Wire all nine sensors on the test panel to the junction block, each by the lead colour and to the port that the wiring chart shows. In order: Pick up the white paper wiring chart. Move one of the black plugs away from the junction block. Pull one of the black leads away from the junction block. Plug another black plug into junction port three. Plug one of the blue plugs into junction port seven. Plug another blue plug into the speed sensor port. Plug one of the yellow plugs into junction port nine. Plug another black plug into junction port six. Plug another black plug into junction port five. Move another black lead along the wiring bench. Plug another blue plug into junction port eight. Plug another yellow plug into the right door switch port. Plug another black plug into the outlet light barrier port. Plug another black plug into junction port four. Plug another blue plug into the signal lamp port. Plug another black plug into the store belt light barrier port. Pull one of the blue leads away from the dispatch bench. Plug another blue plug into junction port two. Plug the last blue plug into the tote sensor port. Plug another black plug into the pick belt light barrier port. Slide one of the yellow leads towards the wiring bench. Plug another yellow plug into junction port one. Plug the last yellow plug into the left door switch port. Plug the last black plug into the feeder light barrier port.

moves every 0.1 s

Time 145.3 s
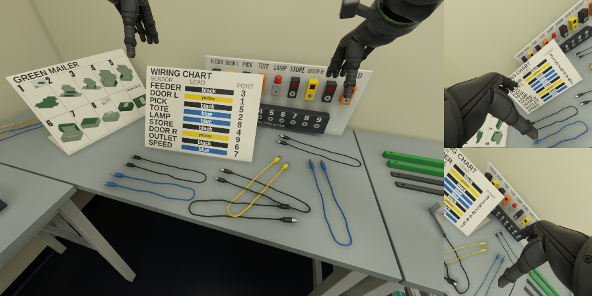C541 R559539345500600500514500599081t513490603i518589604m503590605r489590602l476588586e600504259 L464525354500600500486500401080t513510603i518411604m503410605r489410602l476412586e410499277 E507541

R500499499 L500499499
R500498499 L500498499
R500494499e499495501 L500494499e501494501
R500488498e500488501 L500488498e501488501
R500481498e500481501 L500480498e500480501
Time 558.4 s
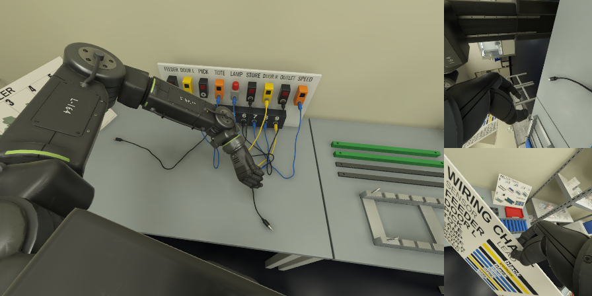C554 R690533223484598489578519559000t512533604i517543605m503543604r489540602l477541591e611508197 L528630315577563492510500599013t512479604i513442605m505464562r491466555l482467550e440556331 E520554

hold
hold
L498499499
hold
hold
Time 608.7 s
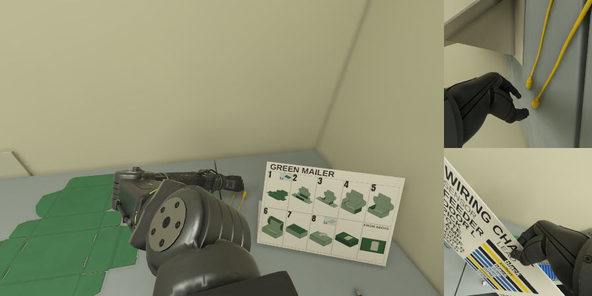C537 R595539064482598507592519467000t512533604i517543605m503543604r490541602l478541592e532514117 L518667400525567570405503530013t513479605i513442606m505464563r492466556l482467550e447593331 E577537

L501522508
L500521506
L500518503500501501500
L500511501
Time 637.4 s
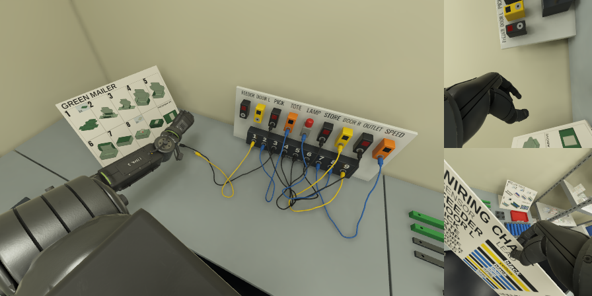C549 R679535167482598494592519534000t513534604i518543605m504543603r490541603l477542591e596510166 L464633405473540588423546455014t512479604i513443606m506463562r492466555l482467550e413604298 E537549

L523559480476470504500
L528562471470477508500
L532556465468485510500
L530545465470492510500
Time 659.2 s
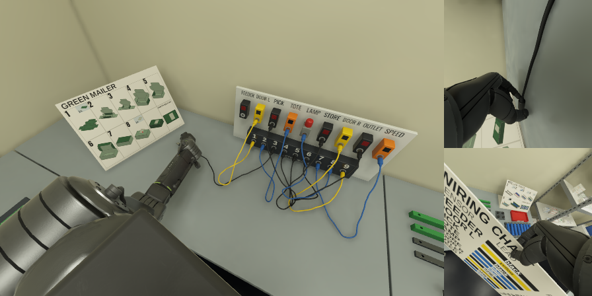C549 R679535166482598494592519534000t512534604i517543605m503543604r489542602l477542591e596510165 L455670404434567535455503411014t512479604i512442605m505464562r492467556l482467550e450621300 E537549

hold
hold
L498500501
hold
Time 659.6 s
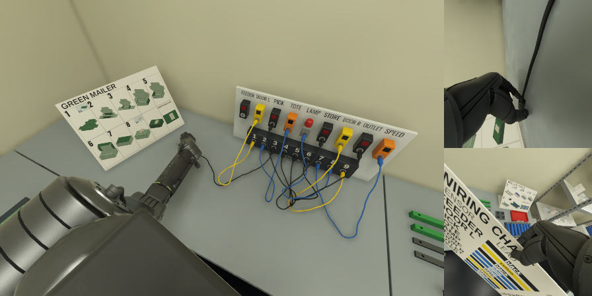C549 R679535166482598494592519534000t512534604i517543605m503543604r489542602l477542591e596510165 L455670405434567535455503411014t512479604i512442605m505464562r492467556l482467550e450621300 E537549

hold
hold
L499500499
hold
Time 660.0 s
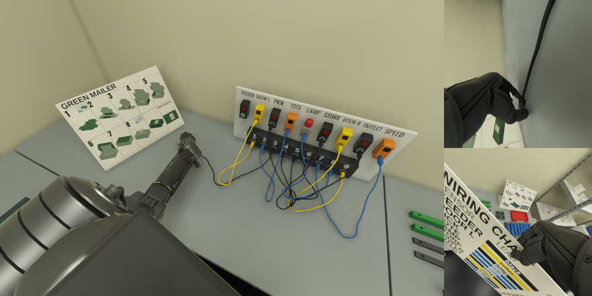C549 R679535166482598494592519534000t512534604i517543605m503543604r489542602l477542591e596510165 L455670405434567535455503411014t512479604i512442605m505464562r492467556l482467550e450621301 E537549

hold
hold
Lt500496500i500504500
hold
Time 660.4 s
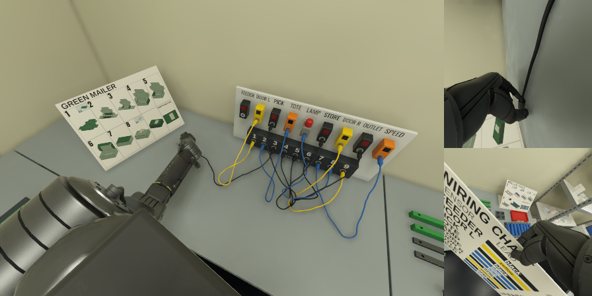C549 R679535167482598494592519534000t512534604i517543605m503543604r489542602l477542591e596510165 L455670405434567535455503411011t512477604i512444605m505464562r492467556l482467550e450621300 E537549

Li500505500
Lt500497500i500505500
Lt500497500
Lt500497500i500505500
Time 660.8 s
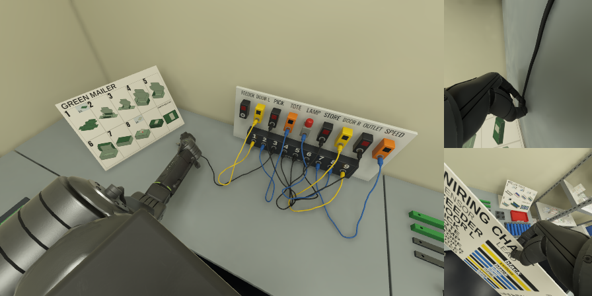C549 R679535166482598494592519534000t512534604i517543605m503543604r489542602l477542591e596510165 L455670405434567535455503411005t512474604i513448605m505464562r492467556l482467550e450621300 E537549

Lt500497500i500505500
Lt500499500i500502499
Lt501494498i501506497m500500499r500499499l500500499
Lt502488496i502511495m500500497r500500497l501500498
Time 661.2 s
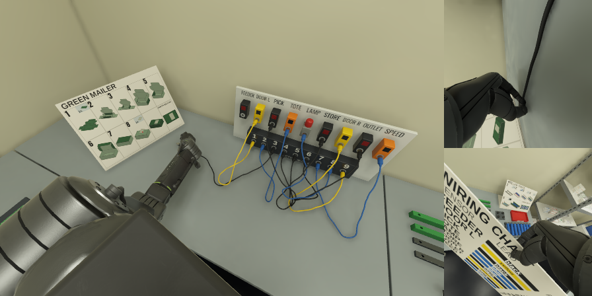C549 R679535167482598494592519534000t512534604i517543605m503543604r489542602l477542591e596510165 L455670405434567535455503411004t512474604i513451605m505463562r492467555l482467550e450621300 E537549

Lt502487496i502512496
Lt501487496m500500497l501500498
Lm500500497r500500498l501500498
Lt501488496r500500498
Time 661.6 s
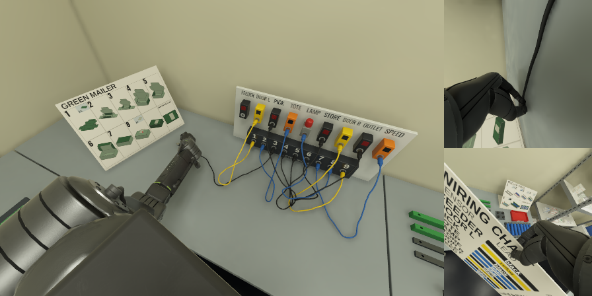C549 R679535166482598494592519534000t512534604i517543605m503543604r489542602l477542591e596510165 L455670405434567535455503411003t513473604i513451605m505463558r492467553l483467548e450621300 E537549

Lm500500497r500500498l500500498
hold
L498498499m500500498r500500498l500500498
L499489499m500500498r500500498
L498479499
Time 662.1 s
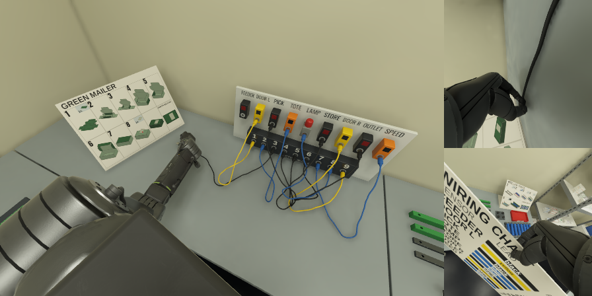C549 R679535166482598494592519534000t512534604i517543605m503543604r489542602l477542591e596510165 L455668404434567535455503411002t513472604i513451605m505463555r492467549l482467545e449621300 E537549

L499472500m500500498r500499498l500499499
L498472500
Rm501494497r501496498 L498480500
hold
